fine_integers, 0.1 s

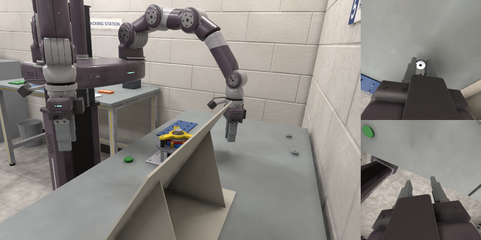R 295 -326 147, 0 0 -100, 70 -72 0, 50. L 558 181 62, 0 1 -100, 58 -81 0, 25. Base. Camera 842 -679 409, -49 82 -31, 85 52 4
29462,-32627,14671,29116,11774,49,4975,55791,18140,6202,-29870,-9598,-79,2479,0,0,0

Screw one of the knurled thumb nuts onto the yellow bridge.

29458,-32644,14677,29118,11781,66,4976,54329,14484,8618,-27457,-15259,46,34,0,1,1
